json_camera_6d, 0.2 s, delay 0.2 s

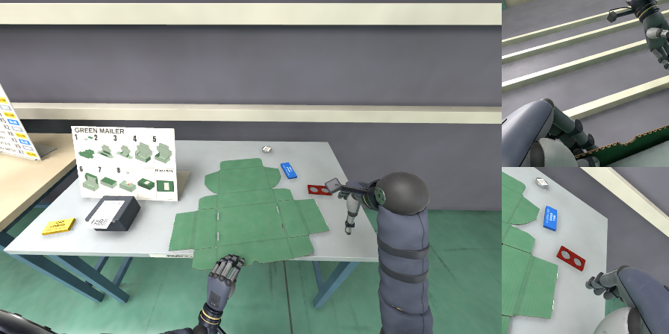R 264 124 527, 0 76 65, 23 -63 74, 96, tips 15 -12 123, 21 106 124, 4 106 125, -13 107 122, -28 104 102. L -36 303 603, 46 -52 72, 1 81 58, 0, tips 15 -39 124, 22 -51 125, 4 -52 125, -12 -52 122, -27 -51 110. Base. Head 13 41. Camera 632, 0 -76 -65
{"right": {"position": [0.264, 0.124, 0.527], "rotation": [-0.973, -0.151, 0.176, 0.232, -0.632, 0.739], "gripper": 0.096, "thumb": [0.015, -0.012, 0.123], "index": [0.021, 0.106, 0.124], "middle": [0.004, 0.106, 0.125], "ring": [-0.013, 0.107, 0.122], "little": [-0.028, 0.104, 0.102]}, "left": {"position": [-0.036, 0.303, 0.603], "rotation": [0.889, 0.261, -0.376, 0.005, 0.815, 0.580], "gripper": 0.000, "thumb": [0.015, -0.039, 0.124], "index": [0.022, -0.051, 0.125], "middle": [0.004, -0.052, 0.125], "ring": [-0.012, -0.052, 0.122], "little": [-0.027, -0.051, 0.110]}, "base": [0.000, 0.000, 0.000], "head": [0.234, 0.708]}

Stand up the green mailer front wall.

{"right": {"position": [0.264, 0.124, 0.527], "rotation": [-0.973, -0.151, 0.176, 0.232, -0.632, 0.739], "gripper": 0.096, "thumb": [0.015, -0.012, 0.123], "index": [0.021, 0.106, 0.124], "middle": [0.004, 0.106, 0.125], "ring": [-0.013, 0.107, 0.122], "little": [-0.028, 0.104, 0.102]}, "left": {"position": [-0.036, 0.289, 0.595], "rotation": [0.885, 0.136, -0.445, 0.040, 0.931, 0.363], "gripper": 0.000, "thumb": [0.018, -0.068, 0.110], "index": [0.019, -0.034, 0.117], "middle": [0.005, -0.045, 0.121], "ring": [-0.012, -0.048, 0.120], "little": [-0.026, -0.048, 0.109]}, "base": [0.000, 0.000, 0.000], "head": [0.234, 0.708]}
